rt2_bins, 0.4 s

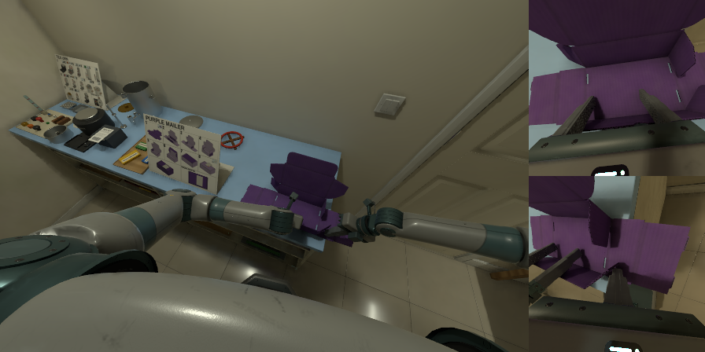R 416 -199 23, 8 44 -89, -16 -88 -45, 0. L 469 -16 19, 50 -8 -86, -16 -99 0, 104. Base. Head 12 54. Camera 122 14 765, 58 12 -81, 21 -98 0

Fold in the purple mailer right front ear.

0 136 171 127 132 127 129 255 128 128 128 128 128 128 48 128 128 128 128 128
